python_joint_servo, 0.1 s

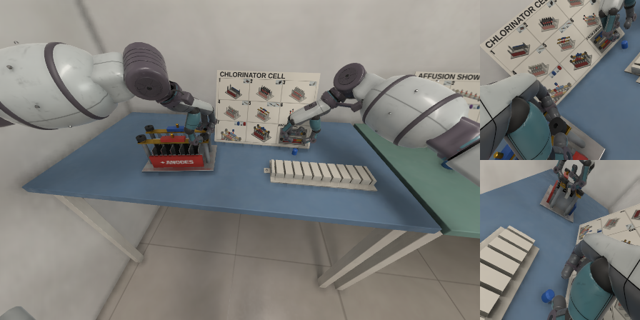R joints 118 24 -73 72 109 -79 -57, 834 16 56, 1 0 -100, -20 98 0, 19, tips 25 31 133, 25 86 135, 9 54 93. L joints 134 78 -88 129 70 -71 49, 644 319 114, -1 0 -100, -100 9 1, 13, tips 25 -34 133, 27 -79 135, 9 -56 87. Torso joints 278. Camera 257 31 416, 71 28 -65, 37 -93 0
right.servo_j([2.053, 0.427, -1.276, 1.257, 1.896, -1.380, -0.989])
right.gripper.move(0.019)
right.move_thumb(0.025, 0.031, 0.133)
right.move_index(0.025, 0.086, 0.135)
right.move_middle(0.009, 0.054, 0.093)
left.servo_j([2.331, 1.361, -1.532, 2.255, 1.225, -1.244, 0.861])
left.gripper.move(0.013)
left.move_thumb(0.025, -0.034, 0.133)
left.move_index(0.027, -0.079, 0.135)
left.move_middle(0.009, -0.056, 0.087)
torso.move(0.278)

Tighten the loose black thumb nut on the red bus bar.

right.servo_j([2.053, 0.426, -1.276, 1.256, 1.896, -1.380, -0.990])
right.move_middle(0.009, 0.055, 0.092)
left.servo_j([2.331, 1.360, -1.532, 2.253, 1.225, -1.244, 0.861])
left.gripper.move(0.000)
left.move_thumb(0.022, -0.040, 0.131)
left.move_index(0.030, -0.074, 0.133)
left.move_middle(0.009, -0.056, 0.086)
